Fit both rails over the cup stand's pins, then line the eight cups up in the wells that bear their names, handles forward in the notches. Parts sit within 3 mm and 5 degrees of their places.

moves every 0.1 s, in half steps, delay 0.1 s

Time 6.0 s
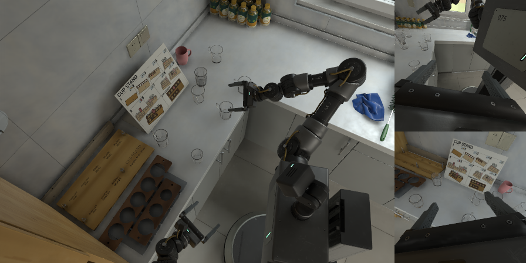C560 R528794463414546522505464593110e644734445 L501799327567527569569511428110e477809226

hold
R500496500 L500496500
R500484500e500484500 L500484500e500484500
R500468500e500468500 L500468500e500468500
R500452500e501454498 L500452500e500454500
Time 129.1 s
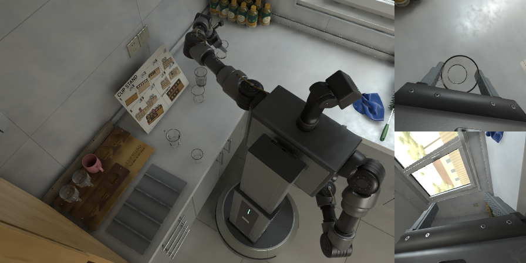C560 R656816429534480592493597524110e634837303 L529833585551584520535500406076e488756512

L579462461501462498500
L579464461501462498500
L577464461501462498500
L577464461499462498500
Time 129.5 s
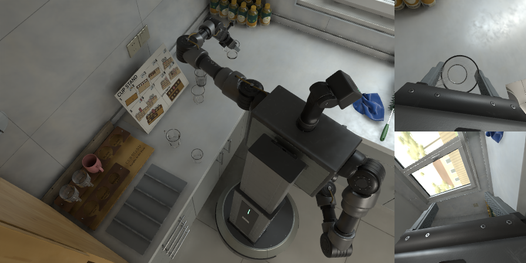C560 R656816429534480592493597524110e634837303 L545826578544583534560501420076e480754504

L575466460498462499500
L577466461498462499500
L577466461500462500500
L577466459500460500500
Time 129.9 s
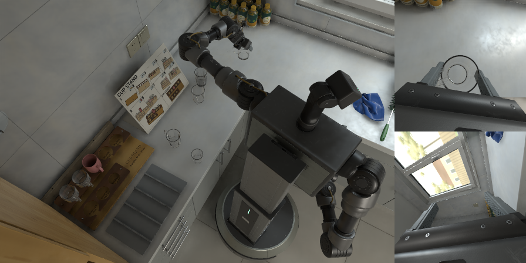C560 R656816429534480592493597524110e634837303 L560819570534583544579500439076e483754507

L575468460500460500500
L570470463498462499500
L562472467498468499500e596480556
L552476472499474502500e591466544
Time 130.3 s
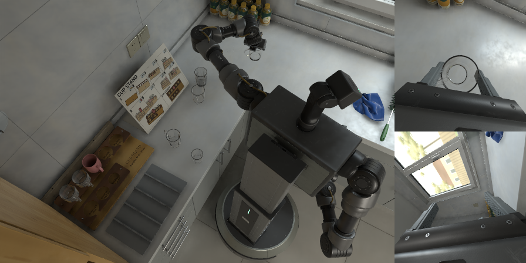C560 R656816429535480592493597523110e634837303 L574813562522583551592499462076e497753518

L538482478499480502500e574456531
L526486485500486500500e555456519
L511492491500492500500
hold
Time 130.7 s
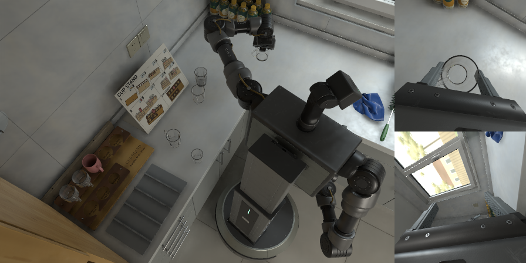C560 R657816429535480592493597524110e634837303 L582809558515583554596500474076e512745525

hold
L500498500
hold
L502498499
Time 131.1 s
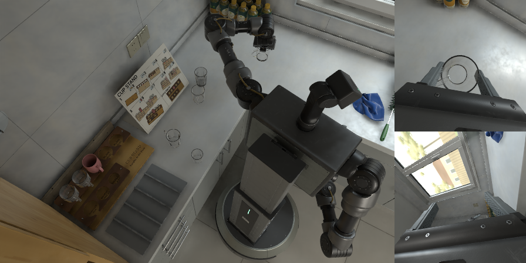C560 R656816429534480592493597523110e634837303 L581809558515583554597500474076e513744525

hold
L501498498500498500500
L499498498
hold
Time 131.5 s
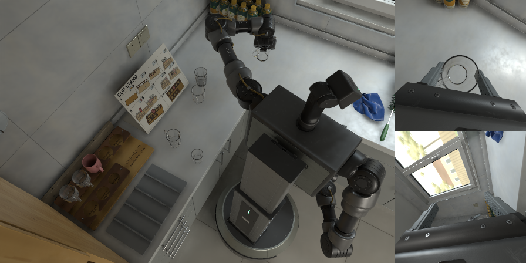C560 R656816429534480592493597523110e634837303 L582809558514583554597500475076e513744525

hold
hold
hold
B500500505
B500500513
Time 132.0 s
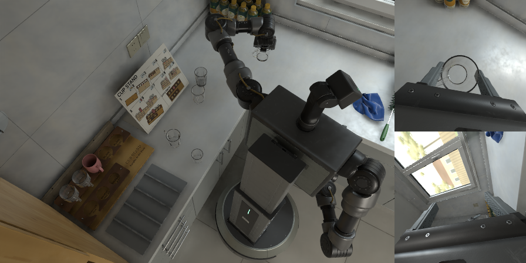C560 R656816429534480592493597523110e634837303 L581809558514583554597500475076e513744525

B500500522
B500500529
L496498499 B500500535
B500500542
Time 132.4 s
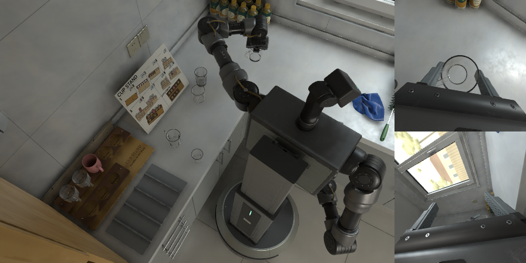C560 R653816434528480594492597523110e638837306 L568809558510583555598500482076e505744521

R500500500 B500500549
B500500556
L498498499 B500500561
R498500499 B500500566
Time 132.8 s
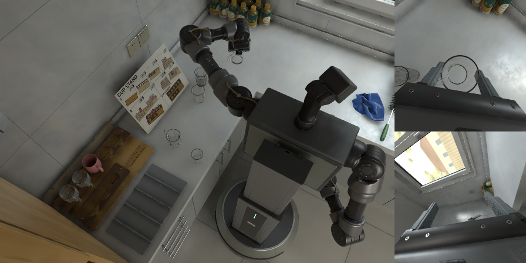C560 R643816445513480597488597521110e648837315 L541809553501583556600500498076e485744508

B500500571
L499498498 B500500574
B500500576
R500498500 B500500580
